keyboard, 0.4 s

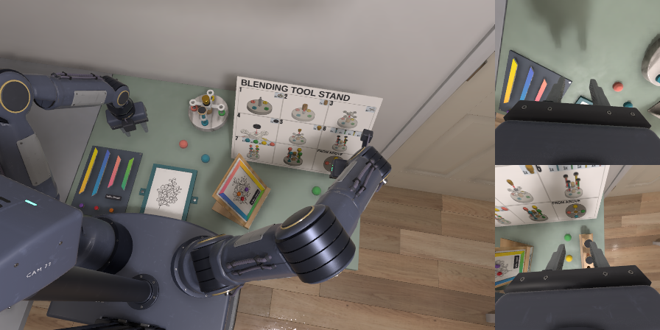R 276 912 332, 4 97 26, 99 0 -17, 47. L -358 1011 523, 0 100 0, 96 0 28, 48. Base. Camera 1105, 0 93 37, 100 0 0

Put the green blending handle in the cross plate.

R> d24 f38 s12
